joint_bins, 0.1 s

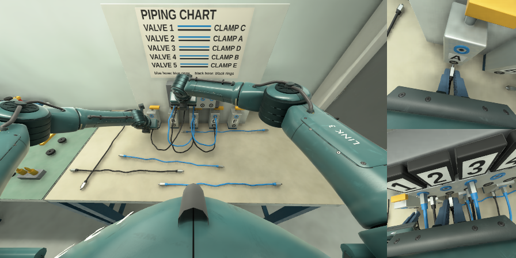R joints 87 -1 -97 58 60 -66 69, 649 42 187, 57 1 -82, -2 -100 -2, 11. L joints 84 32 -120 71 57 -35 67, 648 238 43, 57 0 -82, -1 -100 -1, 11. Torso joints 489. Base. Head 0 45. Camera 110 0 570, 71 0 -71, 0 -100 0

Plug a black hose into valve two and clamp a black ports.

127 126 129 121 129 130 124 0 127 126 128 123 132 129 124 0 128 128 128 128 128 128
